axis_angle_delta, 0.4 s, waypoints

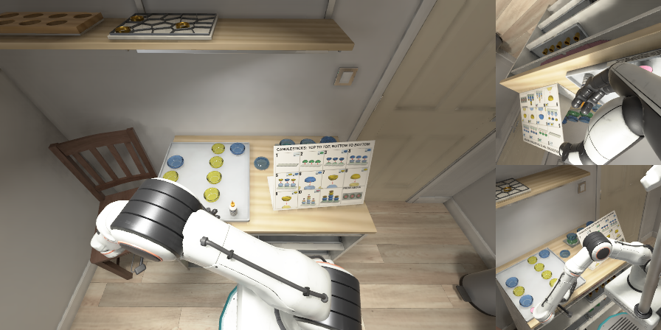R 330 292 175, 34 -90 26, 30 -16 -94, 66, tips 21 23 177, 33 110 178, 9 110 178, -14 57 94, -30 55 84. Base. Head 0 50. Camera 17 159 828, 64 0 -77, 0 -100 0

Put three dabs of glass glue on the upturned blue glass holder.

position: 0.3 -0.2 -2.2; rotation: -0.18 0.95 0.25 28.4; gripper: 6.6; thumb: 0.0 0.0 0.0; index: 0.0 0.0 0.0; middle: 0.0 -0.1 0.0; ring: 0.0 0.0 0.0; little: -0.1 0.0 0.0
base: 0.0 0.0 0.0
